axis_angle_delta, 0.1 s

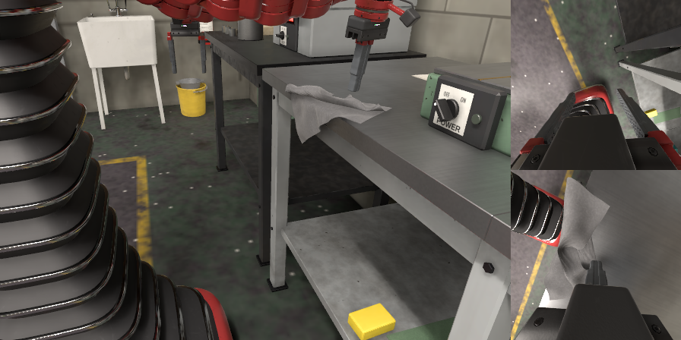R 545 -8 896, -5 13 -99, 94 34 0, 0. L 249 469 858, 0 0 -100, 97 -26 0, 80. Camera 123 -698 1087, 25 86 -45, 96 -28 -1

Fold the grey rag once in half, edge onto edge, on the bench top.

right position: -1.0 -0.2 -1.3; rotation: -0.01 0.01 1.00 7.4
left position: 0.0 0.0 0.0
